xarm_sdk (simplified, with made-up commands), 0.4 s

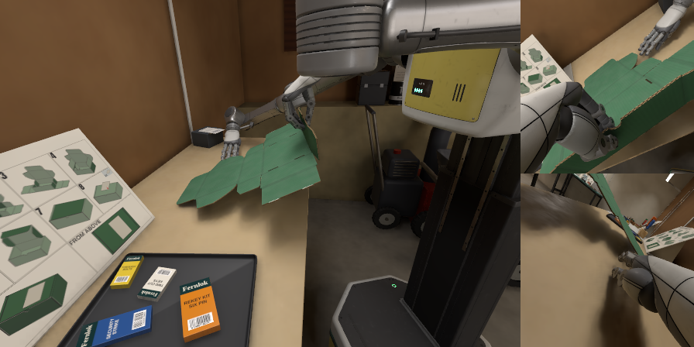R 586 -531 826, 5 22 -97, 23 95 22, 39, tips 31 105 101, 29 155 104, 5 166 110, -19 156 105. L 399 -159 1076, -22 6 -97, -94 24 23, 0, tips 17 -42 134, 25 -56 136, 7 -56 135, -11 -55 131. Camera 636 527 1263, -14 -89 -43, -98 17 -4
right.set_servo_cartesian([585.8, -530.6, 826.2, 167.1, -0.2, 166.2])
right.set_gripper_position(320)
right.move_thumb(30.5, 105.0, 100.7)
right.move_index(28.7, 154.7, 104.2)
right.move_middle(4.8, 165.7, 110.1)
right.move_ring(-18.9, 156.3, 105.0)
left.set_servo_cartesian([398.7, -158.6, 1076.4, 166.9, 0.0, -104.1])
left.set_gripper_position(0)
left.move_thumb(17.1, -41.6, 133.9)
left.move_index(24.7, -55.8, 135.6)
left.move_middle(6.7, -55.9, 135.0)
left.move_ring(-10.9, -55.2, 131.1)

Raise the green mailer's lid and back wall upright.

right.set_servo_cartesian([577.7, -532.5, 826.2, 167.0, -0.4, 164.9])
right.set_gripper_position(319)
right.move_thumb(30.8, 105.0, 100.7)
right.move_middle(5.1, 165.3, 110.3)
left.set_servo_cartesian([399.0, -158.7, 1076.5, 166.8, 0.0, -106.0])
left.set_gripper_position(2)
left.move_thumb(14.1, -59.6, 126.8)
left.move_index(22.7, -45.8, 131.0)
left.move_middle(6.0, -50.9, 132.7)
left.move_ring(-10.9, -52.8, 129.7)
